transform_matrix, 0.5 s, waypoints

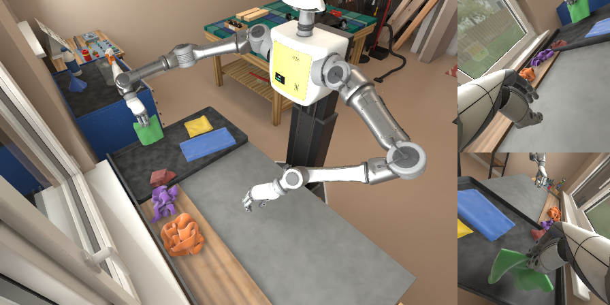R 702 -452 180, 0 0 -100, 3 100 0, 0, tips 17 39 135, 25 53 136, 6 55 136, -12 52 132. L 552 274 124, 15 -10 -98, -81 56 -18, 30, tips 15 -28 134, 25 -74 135, 7 -74 135, -11 -74 131. Base. Camera 945 738 1061, -37 -59 -72, -81 59 -7
right matrix: -1.000 0.029 -0.004 0.702 0.029 1.000 0.005 -0.452 0.004 0.004 -1.000 0.180; gripper: 0.000; thumb: 0.017 0.039 0.135; index: 0.025 0.053 0.136; middle: 0.006 0.055 0.136; ring: -0.012 0.052 0.132
left matrix: -0.568 -0.810 0.147 0.552 -0.823 0.559 -0.100 0.274 -0.001 -0.178 -0.984 0.124; gripper: 0.030; thumb: 0.015 -0.028 0.134; index: 0.025 -0.074 0.135; middle: 0.007 -0.074 0.135; ring: -0.011 -0.074 0.131
base: 0.000 0.000 0.000

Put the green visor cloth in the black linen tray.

right matrix: -1.000 0.025 -0.015 0.700 0.029 0.924 -0.380 -0.355 0.004 -0.381 -0.925 0.072; thumb: 0.018 0.060 0.127; index: 0.022 0.041 0.131; middle: 0.006 0.048 0.133; ring: -0.012 0.051 0.132
left matrix: -0.568 -0.810 0.147 0.552 -0.823 0.558 -0.101 0.274 0.000 -0.178 -0.984 0.124; gripper: 0.031; index: 0.025 -0.074 0.136; ring: -0.011 -0.075 0.132
